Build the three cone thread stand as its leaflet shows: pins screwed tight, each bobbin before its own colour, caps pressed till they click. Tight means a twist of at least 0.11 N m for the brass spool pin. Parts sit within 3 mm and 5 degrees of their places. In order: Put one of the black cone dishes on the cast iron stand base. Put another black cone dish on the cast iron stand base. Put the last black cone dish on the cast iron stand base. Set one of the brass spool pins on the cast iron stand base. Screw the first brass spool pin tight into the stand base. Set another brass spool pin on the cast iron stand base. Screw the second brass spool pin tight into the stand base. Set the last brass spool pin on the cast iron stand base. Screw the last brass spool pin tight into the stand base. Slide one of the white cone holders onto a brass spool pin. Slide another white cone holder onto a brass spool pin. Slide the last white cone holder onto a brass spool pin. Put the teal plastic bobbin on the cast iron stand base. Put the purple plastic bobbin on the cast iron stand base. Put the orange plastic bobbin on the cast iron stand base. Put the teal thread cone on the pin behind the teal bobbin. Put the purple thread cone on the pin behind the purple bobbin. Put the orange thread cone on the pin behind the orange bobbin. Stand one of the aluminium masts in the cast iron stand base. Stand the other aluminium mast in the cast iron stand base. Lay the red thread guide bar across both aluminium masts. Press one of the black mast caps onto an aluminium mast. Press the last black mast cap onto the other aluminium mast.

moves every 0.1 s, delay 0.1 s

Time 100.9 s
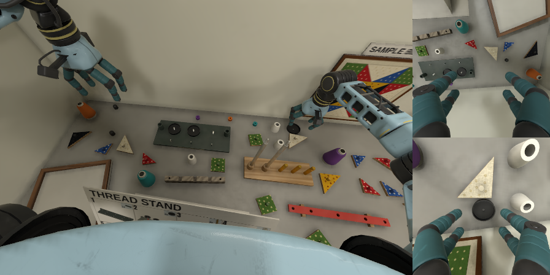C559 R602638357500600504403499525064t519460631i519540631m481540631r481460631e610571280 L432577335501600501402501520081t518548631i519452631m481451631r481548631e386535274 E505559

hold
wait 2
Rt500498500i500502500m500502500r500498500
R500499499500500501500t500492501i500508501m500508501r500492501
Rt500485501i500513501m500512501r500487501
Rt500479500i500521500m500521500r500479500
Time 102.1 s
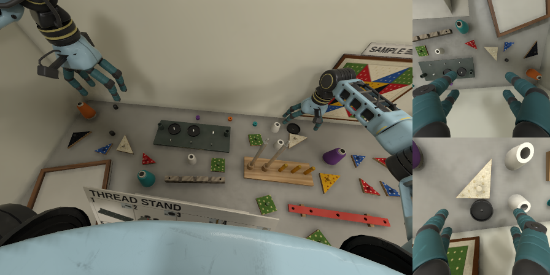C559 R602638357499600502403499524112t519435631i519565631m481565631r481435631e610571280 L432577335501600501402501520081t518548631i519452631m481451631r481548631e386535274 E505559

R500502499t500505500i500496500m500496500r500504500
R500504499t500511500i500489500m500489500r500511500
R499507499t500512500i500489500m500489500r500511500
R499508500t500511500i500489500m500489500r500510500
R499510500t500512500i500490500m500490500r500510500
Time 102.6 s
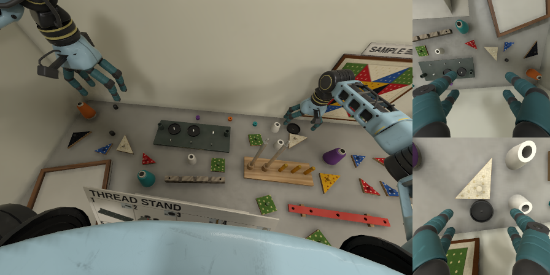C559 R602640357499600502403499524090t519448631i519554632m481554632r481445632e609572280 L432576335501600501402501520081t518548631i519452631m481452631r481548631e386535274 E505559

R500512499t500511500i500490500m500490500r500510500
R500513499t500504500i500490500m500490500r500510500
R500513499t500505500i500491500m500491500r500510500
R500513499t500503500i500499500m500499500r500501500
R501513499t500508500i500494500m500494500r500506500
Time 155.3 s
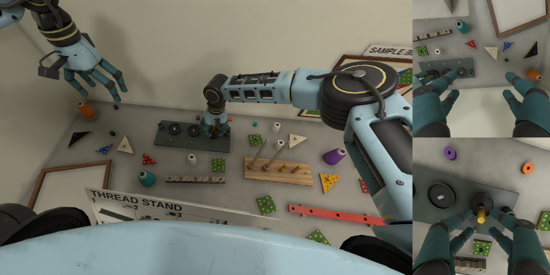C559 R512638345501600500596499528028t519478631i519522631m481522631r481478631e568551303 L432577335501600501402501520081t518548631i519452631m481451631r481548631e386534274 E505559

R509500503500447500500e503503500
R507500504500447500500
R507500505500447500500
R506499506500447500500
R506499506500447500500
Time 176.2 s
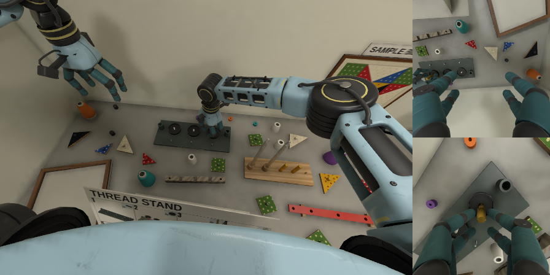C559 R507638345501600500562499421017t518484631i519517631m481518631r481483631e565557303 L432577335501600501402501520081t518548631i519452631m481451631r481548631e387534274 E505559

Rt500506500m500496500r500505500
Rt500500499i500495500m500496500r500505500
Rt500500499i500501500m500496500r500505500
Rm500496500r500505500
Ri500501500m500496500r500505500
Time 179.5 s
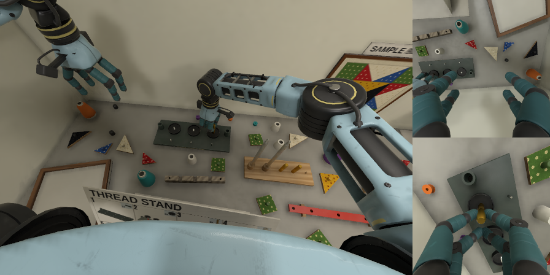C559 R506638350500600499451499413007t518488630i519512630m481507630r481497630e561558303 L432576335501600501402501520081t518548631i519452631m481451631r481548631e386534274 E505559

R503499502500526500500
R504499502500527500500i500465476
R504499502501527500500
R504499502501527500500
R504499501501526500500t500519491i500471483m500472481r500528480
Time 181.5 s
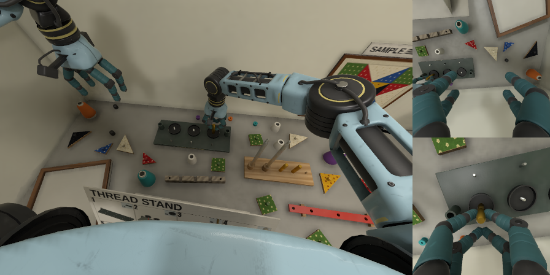C559 R511638353500600500407500535008t518488630i519512630m481507630r481497630e564557303 L432576335501600501402501520081t518548631i519452631m481451631r481548631e387534274 E505559

R505499497500526500500t500521489i500469481m500469479r500530478
R505499496500526500500t500523487i500466477m500467475r500533474
R505499496500526500500t500524487i500465476m500465474r500534473
R505499496500526500500
R504499496500526500500t500524487
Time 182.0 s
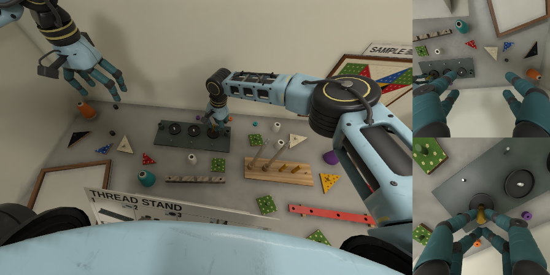C559 R512639352500600500424500566007t519488630i519512630m481506630r481497630e566556303 L432577335501600501402501520081t518548631i519452631m481451631r481548631e387534274 E505559

R504499496500526500500e503497499
R504499496500526501500e503496500
R504499495500526500500t500521489i500467479m500468478r500532476
R504499495500526500500t500522488i500466477m500467476r500533474
R504499495500527500500t500524487i500465475m500466474r500534472
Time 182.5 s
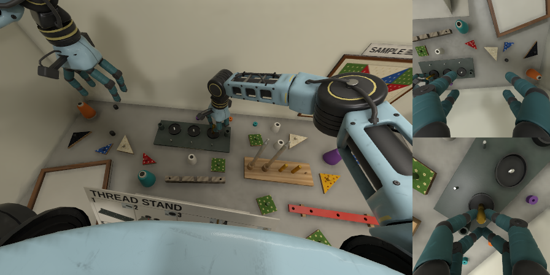C559 R513639351500600500452499588007t519488630i519512630m481506630r481497630e568555303 L432577335501600501402501520081t518548631i519452631m481451631r481548631e387534274 E505559

R504499495500527500500
R503499495500526500500
R503499495500526500500
R502499495500526500500
R502499495500526500500e501497500
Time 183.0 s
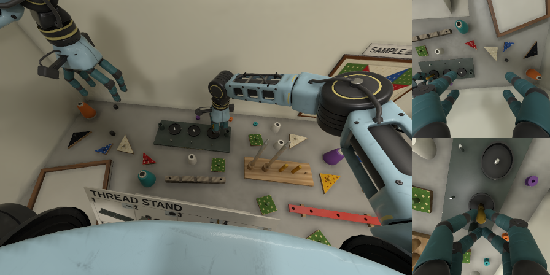C559 R514639350500600501485499599007t519488630i519512630m481506630r481497630e569555303 L432577335501600501402501520081t518548631i519452631m481451631r481548631e387534274 E505559

R502499494500526500500e501496500
R501499494500526500500e500496500
R501499494500526500500e500497500
R501499494500526500500
R501499494500525500500
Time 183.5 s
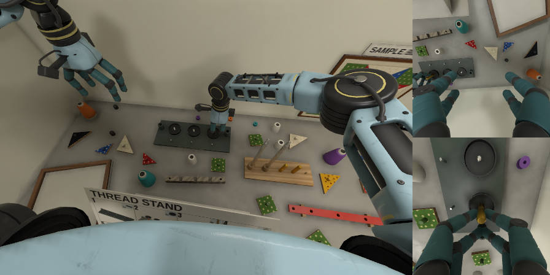C559 R514639348500600501520499598007t519489630i519512630m481506630r481497630e570553303 L432577335501600501402501520081t518548631i519452631m481451631r481548631e387534274 E505559

R501499495500519500500
hold
hold
hold
hold
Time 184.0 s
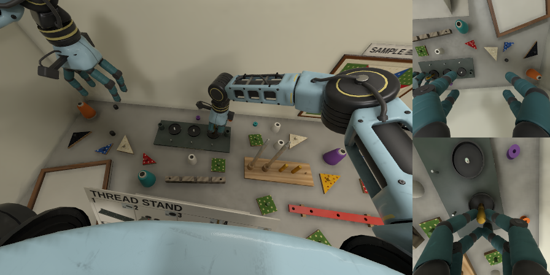C559 R514639347500600501536499593007t519488630i519512630m481506630r481497630e570553303 L432577335501600501402501520081t518548631i519452631m481451631r481548631e387534274 E505559

hold
R501499497500507500500
R500499497500515500500
R500499496500522500500
R499499495500525501500
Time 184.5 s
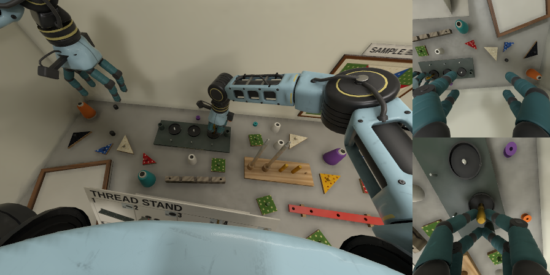C559 R514639347501600501547499588007t519488630i519511630m481506630r481497630e570553303 L432577335501600501402501520081t518548631i519452631m481451631r481548631e387534274 E505559

R499499495500526501500e499497500
R499499495500526500500
R498499496500526500500
R498499496500526500500
R498499496500526500500
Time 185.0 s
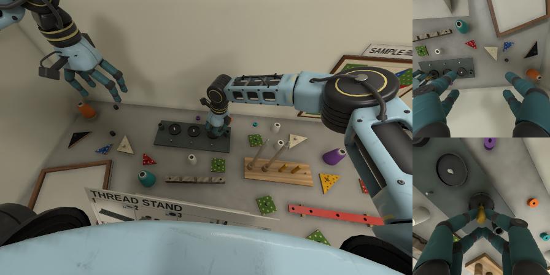C559 R513639346501600501575499567007t519488630i519512630m481506630r481497630e570553303 L432577335501600501402501520081t518548631i519452631m481451631r481548631e387534274 E505559

R498499496500526500500
R498499496500526500500
R497499496501526500500
R497499497501526500500e496497500
R497499497501526500500e494497501
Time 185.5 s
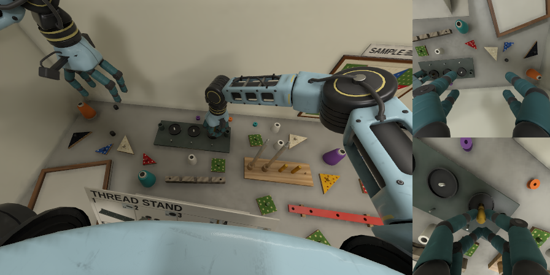C559 R512639344501600501593499537007t519488630i519512630m481506630r481497630e569553303 L432577335501600501402501520081t518548631i519452631m481451631r481548631e387534274 E505559

R497499497500526500500e493497501
R497499498500527500500
R497499498500527500500
R497499498500526501500
R497499498500525501500
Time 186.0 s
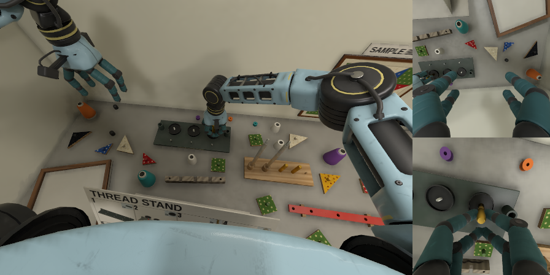C559 R511639344501600500600499502007t519488630i519512630m481506630r481497630e567551303 L432577335501600501402501520081t518548631i519452631m481451631r481548631e387534274 E505559

R497499499500522500500
R498499499500519500500
R499499499500514500500
R500499498500509500500
hold
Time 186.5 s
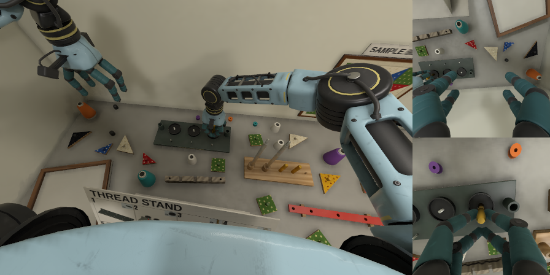C559 R510639344501600500597499478007t519488630i519511630m481506630r481497630e566552303 L432577335501600501402501520081t518548631i519452631m481451631r481548631e387534274 E505559

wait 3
Rt500518491i501472483m500473482r500527481
Rt500506498i500490496m500490496r500510495
Rt500499500i500501500m500501500r500499500
Rt500497500i500503500m500503500r500497500
Rt500496500i500505500m500505500r500495500
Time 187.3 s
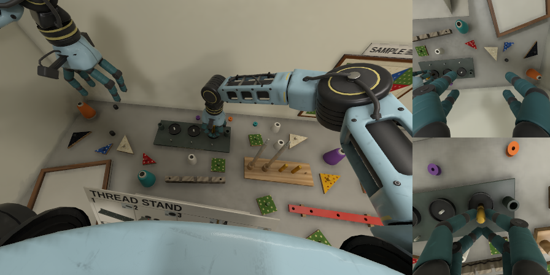C559 R510639344501600500597499476012t519486630i519514631m481509631r481495631e566551303 L432577335501600501402501520081t518548631i519452631m481451631r481548631e386534274 E505559

R501499499t500492500i500508500m500509500r500487500
Ri500506500m500509500
Rt500498500i500503500r500490500
Rt500499500i500502500m500506500r500493500
Rr500495500
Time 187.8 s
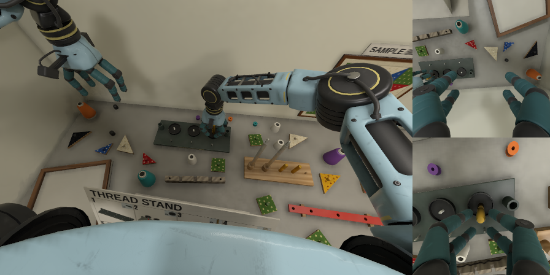C559 R510639344501600500597499476025t519479630i519520630m481519631r481481631e566551303 L432577335501600501402501520081t518548631i519452631m481451631r481548631e386534274 E505559

hold
hold
hold
R502499498501492500500
R504500498501483500500
R506499498500470500500e503499500
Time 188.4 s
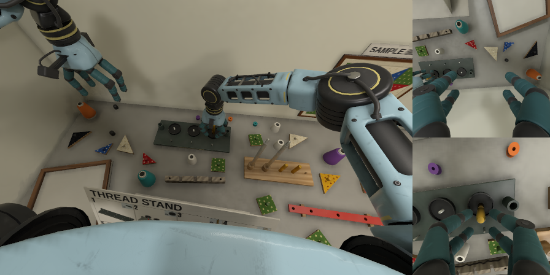C559 R510639344501600500598499482027t519479630i519521631m481521631r481478631e567551303 L432577335501600501402501520081t518548631i519452631m481451631r481548631e387534274 E505559

R507499499500459500500e503500500
R508499500500452500500e504500500
R509499501500449500500e506501499
R509499502500448500500
R508499503500447500500
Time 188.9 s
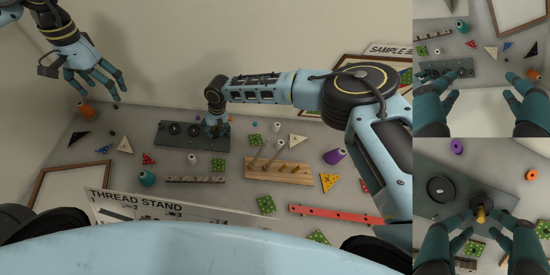C559 R513638345501600501591499541027t519478630i519521631m481521631r481478631e569551303 L432577335501600501402501520081t518548631i519452631m481451631r481548631e387534274 E505559

R508500504500447500500
R507500505500447500500
R506499506500447500500e500504500
R505500506500447500500e498504500
R503499507500446500500e496503500
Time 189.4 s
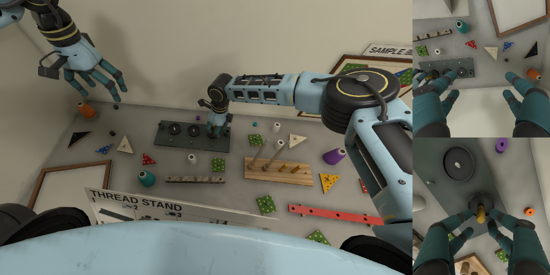C559 R514639347500600501542499591027t519478630i519521631m481521631r481478631e570553303 L432577335501600501402501520081t518548631i519452631m481451631r481548631e386534274 E505559

R502499506500446500500e496504500
R501499507500447500500e495505500
R501499506500447500500e495505500
R500499507500447500500e493506500
R498499507500447500500e492506500
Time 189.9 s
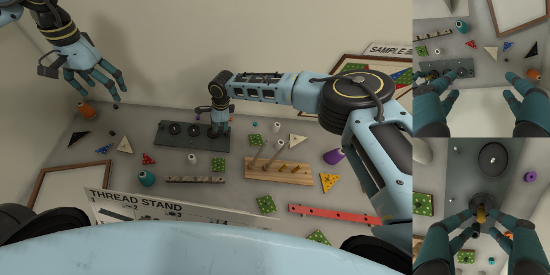C559 R514638350500600501472499596027t519478630i519521631m481521631r481478631e569554303 L432577335501600501402501520081t518548631i519452631m481451631r481548631e386534274 E505559

R497500506500447500500e490506500
R495499505500447500500e490506500
R495499505500447500500e489505500
R494499504500447500500e488505500
R494499503500446500500
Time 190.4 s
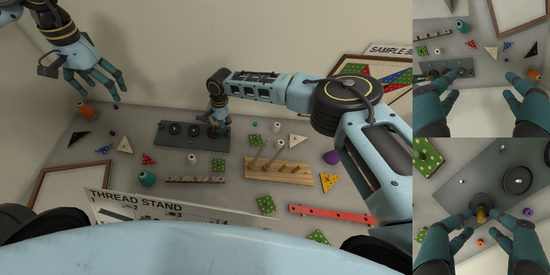C559 R512638352500600500416500555027t519478630i519521631m481521631r481478631e565556303 L432576335501600501402501520081t518548631i519452631m481451631r481548631e386534274 E505559

R493499502500447500500
R493500501500447500500
R492500500500447500500
R492499498500447500500e491502499
R492499497500447501500e493500499
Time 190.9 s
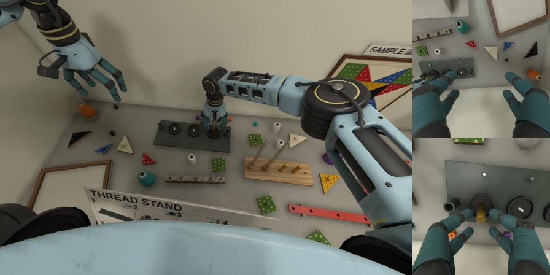C559 R509638352500600499401500486027t519478630i519521631m481521631r481478631e562558303 L432577335501600501402501520081t518548631i519452631m481451631r481548631e386534274 E505559

R493499496500447501500
R494499495500446500500
R495499494501446500500
R495499492501447500500
R496499491500447500500e500499500
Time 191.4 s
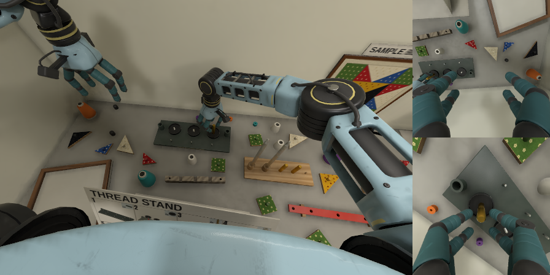C559 R506638350500600499434499425027t519478630i519521631m481521631r481478631e561558303 L432577335501600501402501520081t518548631i519452631m481451631r481548631e387534274 E505559

R497499491500447500500e500498500
R498499491500447500500
R499499491500447500500
R500499490500447500500
R501499490500448500500
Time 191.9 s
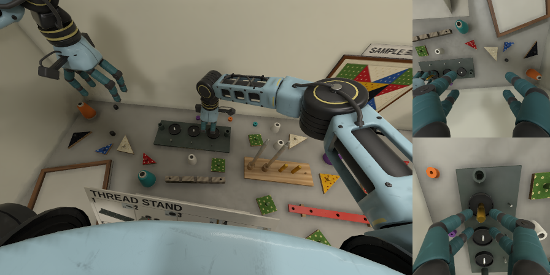C559 R506639347501600499500499400027t519478630i519521631m481521631r481478631e562558303 L432577335501600501402501520081t518548631i519452631m481451631r481548631e386534274 E505559

R502499491500450500500e505498500
R503499492500454500500e504498501
R503499493500462500500e503498501
R503499495500471500500e503499500
R502499497500482500500
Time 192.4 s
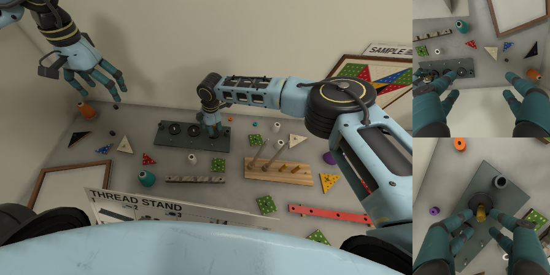C559 R507638345501600500555499416027t519478630i519521631m481521631r481478631e565557303 L432577335501600501402501520081t518548631i519452631m481451631r481548631e386534274 E505559

R502499498500490500500
hold
hold
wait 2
Rt500504500i500496500m500496500r500504500
hold
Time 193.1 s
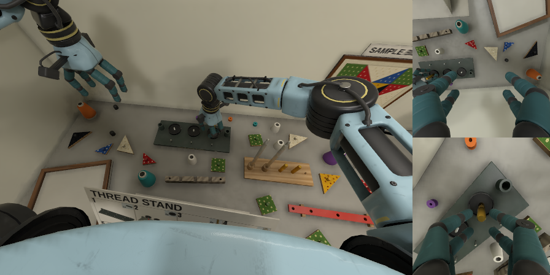C559 R507638345501600500562499422025t519479630i519521631m481521631r481479631e565557303 L432577335501600501402501520081t518548631i519452631m481451631r481548631e386534274 E505559

R502500499m500496500r500504500
Rt500504500i500496500m500496500r500504500
Rm500496500r500504500
Rt500504500i500496500m500496500r500504500
Rt500504500i500496500m500496500r500504500
